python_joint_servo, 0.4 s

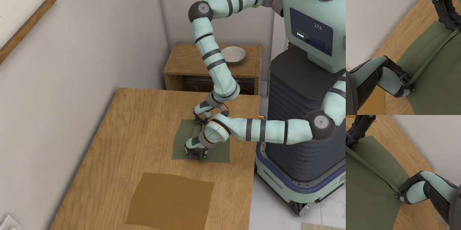R joints 105 33 -110 95 -145 94 -71, 557 -90 12, 0 1 -100, 73 -69 0, 0, tips 13 33 104, 17 47 104, 3 41 104. L joints 73 26 -53 62 76 -61 18, 666 22 11, 0 0 -100, -73 69 0, 12, tips 13 -13 104, 17 -38 104, 4 -37 104. Torso joints 175. Camera 1005 678 1004, -27 -64 -72, -84 52 -14
right.servo_j([1.831, 0.570, -1.914, 1.657, -2.532, 1.643, -1.232])
right.gripper.move(0.000)
right.move_thumb(0.013, 0.033, 0.104)
right.move_index(0.017, 0.047, 0.104)
right.move_middle(0.003, 0.041, 0.104)
left.servo_j([1.282, 0.447, -0.928, 1.085, 1.334, -1.072, 0.320])
left.gripper.move(0.012)
left.move_thumb(0.013, -0.013, 0.104)
left.move_index(0.017, -0.038, 0.104)
left.move_middle(0.004, -0.037, 0.104)
torso.move(0.175)

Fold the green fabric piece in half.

right.servo_j([1.820, 0.564, -1.919, 1.643, -2.537, 1.638, -1.230])
right.move_thumb(0.014, 0.046, 0.099)
right.move_index(0.017, 0.043, 0.103)
right.move_middle(0.004, 0.038, 0.103)
left.servo_j([1.263, 0.464, -0.928, 1.116, 1.325, -1.069, 0.327])
left.gripper.move(0.000)
left.move_thumb(0.014, -0.032, 0.101)
left.move_index(0.016, -0.032, 0.101)
left.move_middle(0.004, -0.034, 0.103)
